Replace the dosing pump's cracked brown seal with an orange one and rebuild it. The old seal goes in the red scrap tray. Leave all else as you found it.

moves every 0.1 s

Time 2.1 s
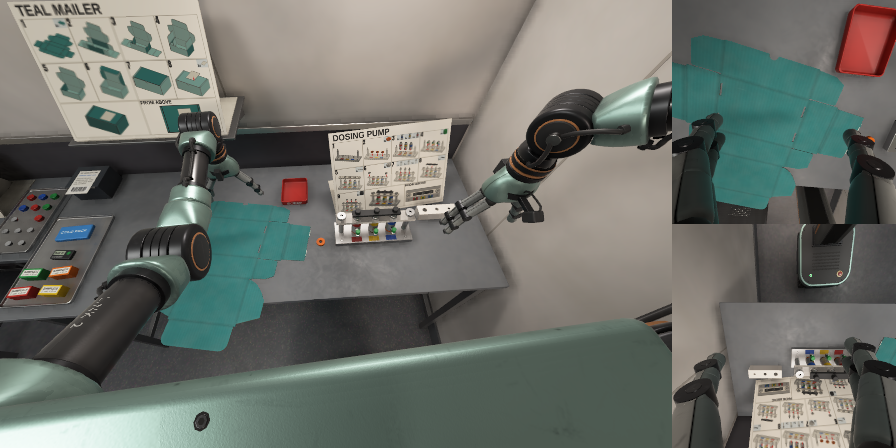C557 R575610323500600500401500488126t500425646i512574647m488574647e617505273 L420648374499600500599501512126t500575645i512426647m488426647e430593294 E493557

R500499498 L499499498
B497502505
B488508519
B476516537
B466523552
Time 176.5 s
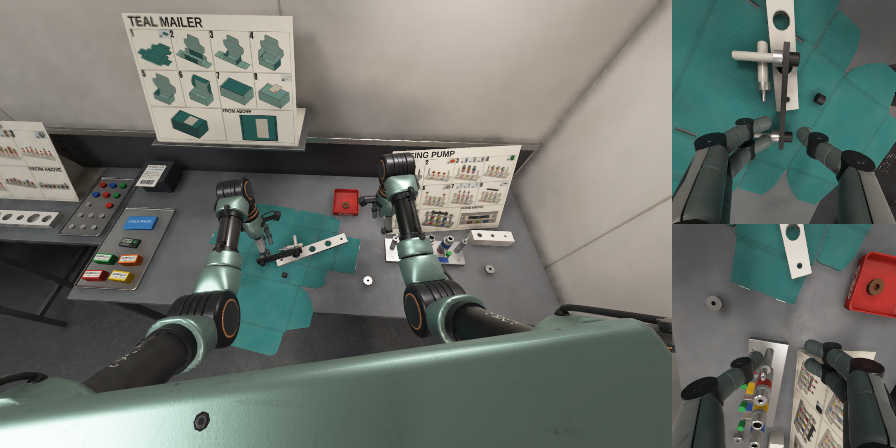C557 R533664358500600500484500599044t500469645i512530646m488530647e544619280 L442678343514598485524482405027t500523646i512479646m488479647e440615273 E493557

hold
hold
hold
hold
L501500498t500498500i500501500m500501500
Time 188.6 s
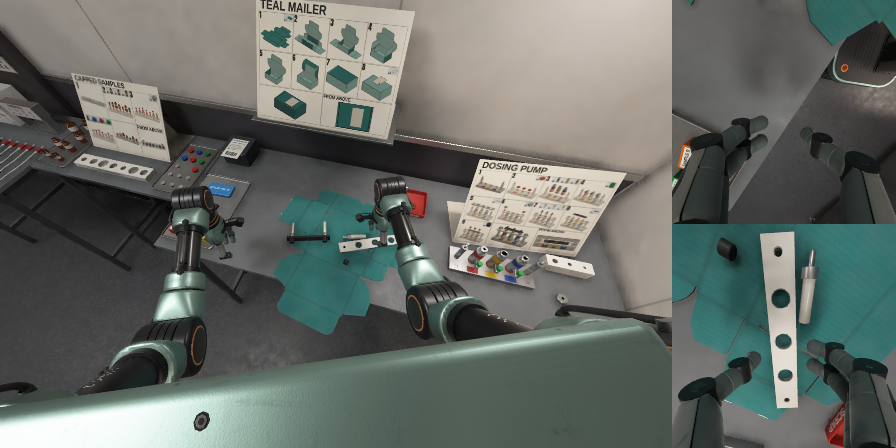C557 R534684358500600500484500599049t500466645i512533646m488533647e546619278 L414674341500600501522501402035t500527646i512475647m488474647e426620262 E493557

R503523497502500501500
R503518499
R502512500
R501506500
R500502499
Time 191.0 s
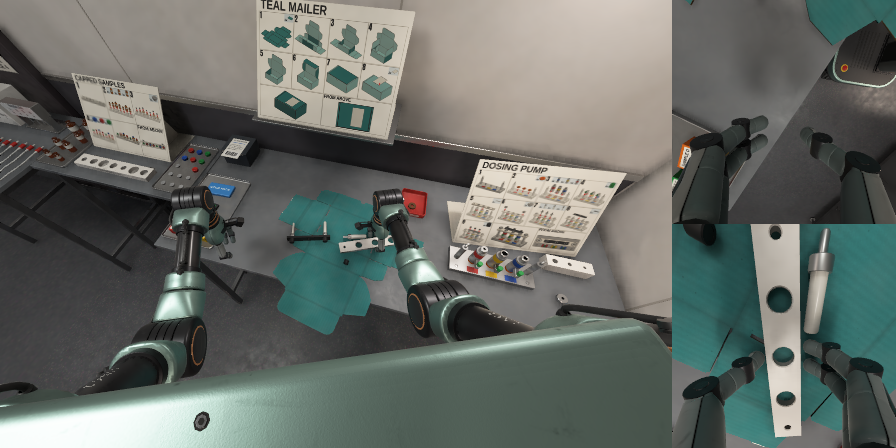C557 R534695358499600502484498599042t500470646i512529646m488529646e547619279 L414674341500600501522501402035t500527646i512475647m488474647e426620262 E493557

hold
Rt500505500i500495500m500495500
Rt500501500i500499500m500499500
R501500499t500508498i500494499m500494499
R501501499t500520493i500486496m500486496
R501502499t500530487i500478492m500478492
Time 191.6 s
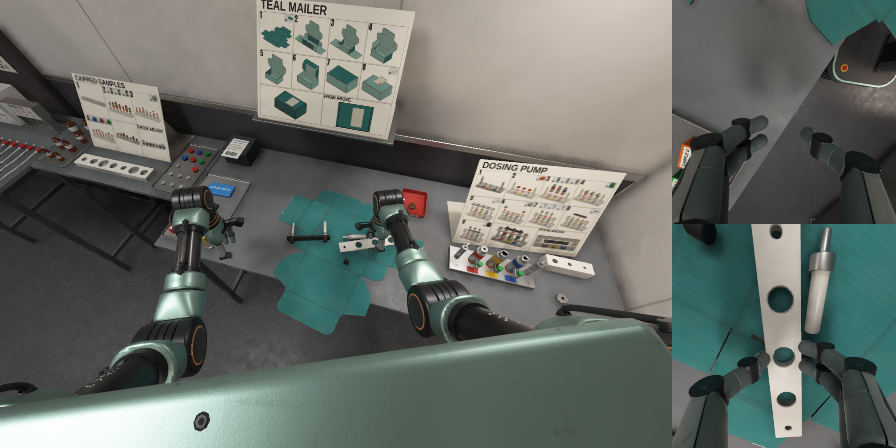C557 R534695358499600502484498599029t500477645i512523646m488523646e547619279 L414674341500600501522501402035t500527646i512475647m488474647e426620262 E493557

Ri500479492m500479492
Rt500528488i500477492m500477492
R500502499
Rt500526489
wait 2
R500502499500499500500
hold
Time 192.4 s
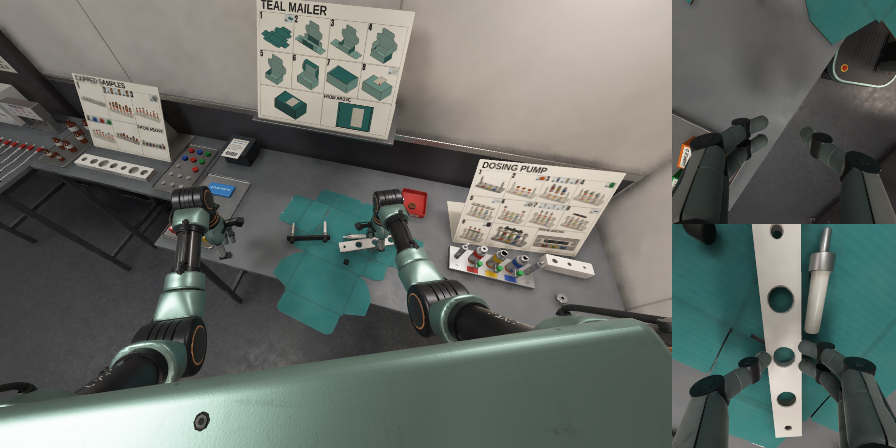C557 R534695358499600502483498599029t500477645i512523646m488523646e547619280 L414674341500600501522501402035t500527646i512475647m488474647e426620262 E493557

hold
R501498499
R501497499
R501496498
R501496498t500528487
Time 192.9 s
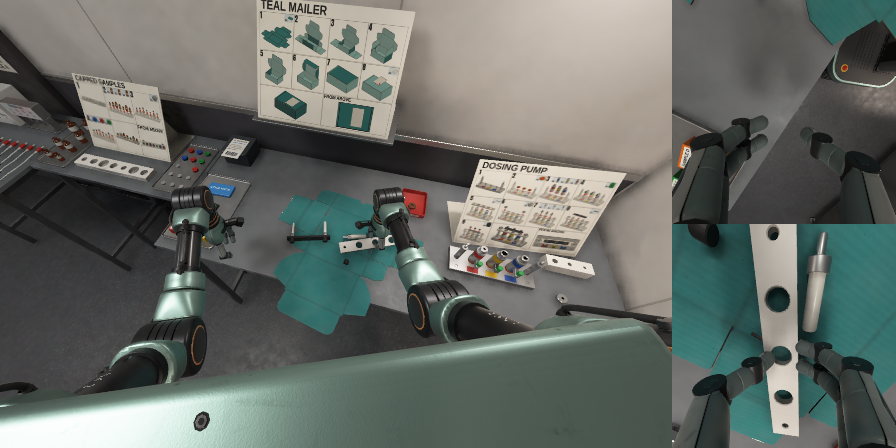C557 R534694358499600502483498599022t500481644i512520646m488520646e547619279 L414674341500600501522501402035t500527646i512475647m488474647e426620262 E493557

R503495497500501500500
R506493498501502500500
R513494498501503500500
R518496497500505500500
R521497496500506500500
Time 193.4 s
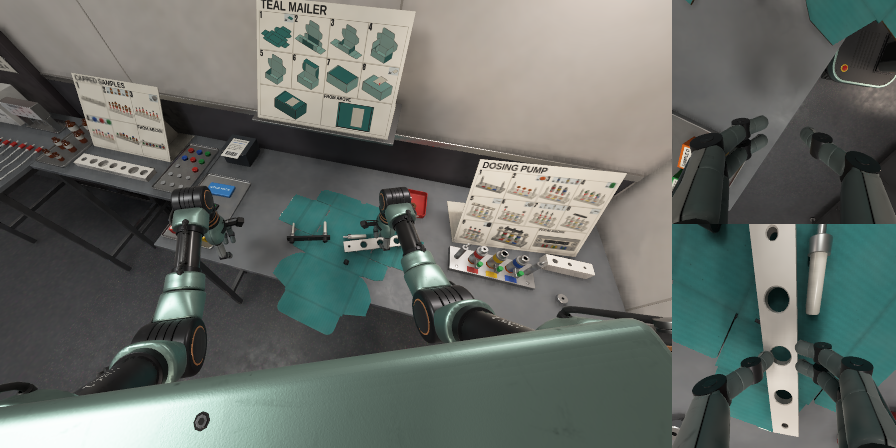C557 R539692357499600502488498599022t500480644i512520646m488520645e550621277 L414674341500600501522501402035t500527646i512475647m488474647e426620262 E493557

R522497495500505500500
R522497495500505500500
R521496495500506500500
R521497494500506500500
R522497495500505500500
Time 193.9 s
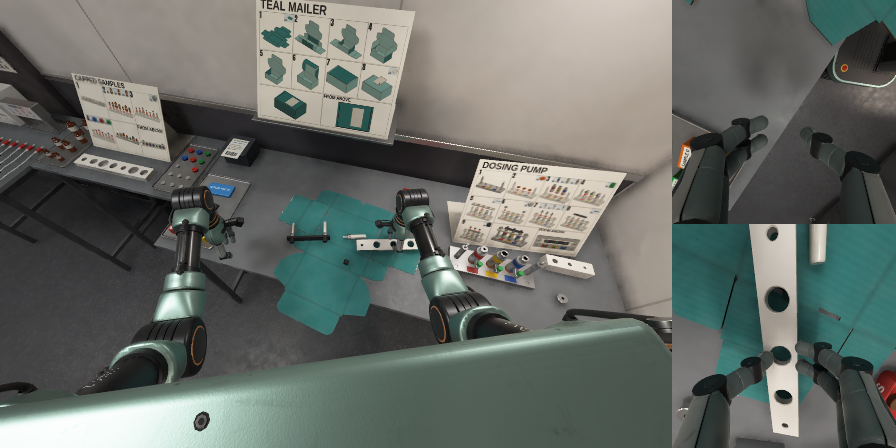C557 R551691355500600502499498600023t500480644i512520646m488520645e559622274 L414674341500600501522501402035t500527646i512475647m488474647e426620262 E493557

R517498496500504500500
R513498497500503500500
R507499498500502500500
R504499499
hold
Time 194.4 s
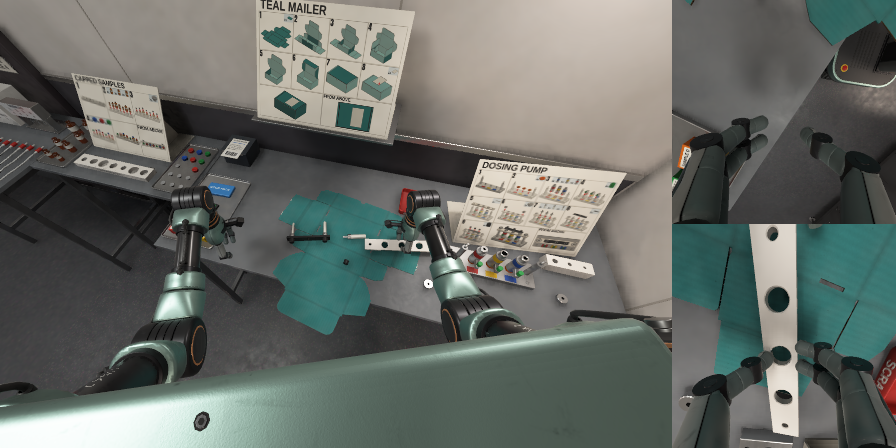C557 R556690354500600502504498600023t500480644i512520646m488520645e563622273 L414674341500600501522501402035t500527646i512475647m488474647e426620262 E493557

hold
hold
R502497497498503500500
R505496495496505499500
R507495494495505499500
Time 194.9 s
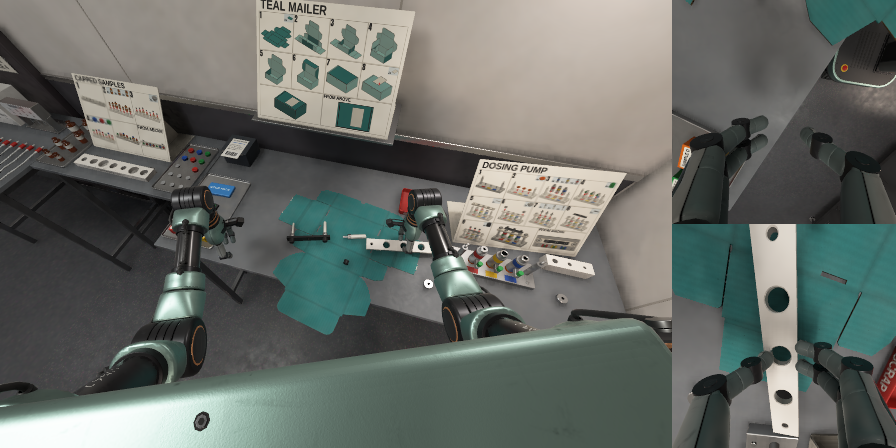C557 R558690353500600498509502600023t500480644i512520646m488520645e563622274 L414674341500600501522501402035t500527646i512475647m488474647e426620262 E493557

R508495493495505499500
R509496493495506500500
R509498493495506500500
R510499492496505499500
R511500490496504500500
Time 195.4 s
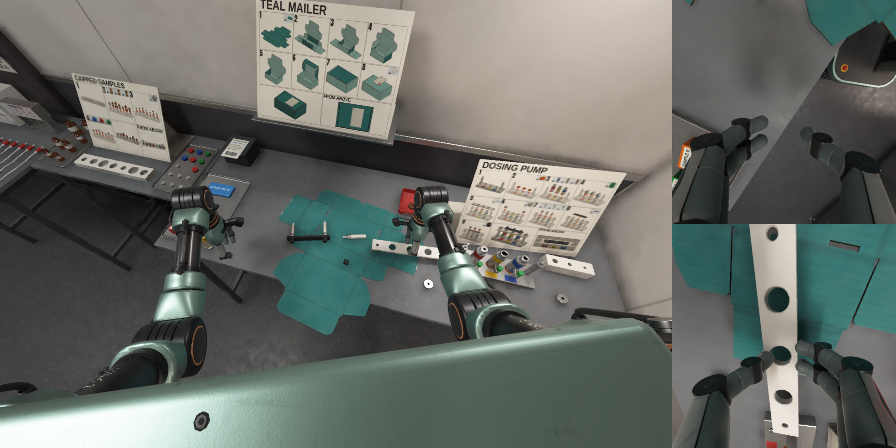C557 R562689349501600490518510598023t500480644i512520646m488520645e566621275 L414674341500600501522501402035t500527646i512475647m488474647e426620262 E493557

R512501490496504500500
R511501491496504500500
R507502494
R505504496499501499500
R502506497499501498500
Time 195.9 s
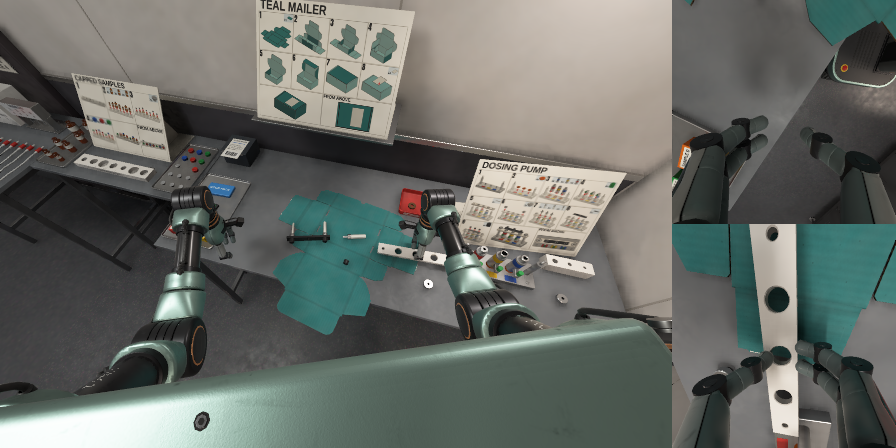C557 R567691345501599484523515596023t500480644i512520646m488520645e569621275 L414674341500600501522501402035t500527646i512475647m488474647e426620262 E493557

R500505499
R499503499500500499500
R499502499
hold
hold
R500502498t500520492i500484495m500484495
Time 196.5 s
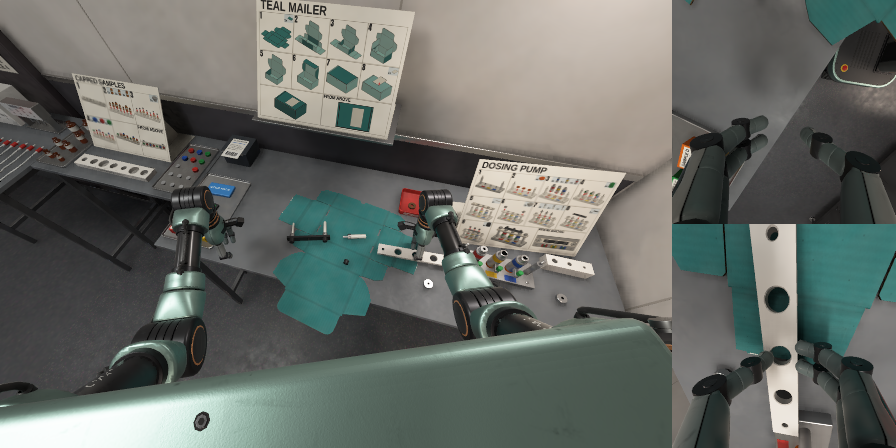C557 R567692346502599484524515596023t500480644i512520646m488520646e568620277 L414674341500600501522501402035t500527646i512475647m488474647e426620262 E493557

Rt500507498i500495499m500495499
Rt500499500i500501500m500501500
R499502498t500498500i500502500m500502500
R499503497503500499500t500496500i500503500m500503500
R499504496507500498500t500495501i500504500m500504500
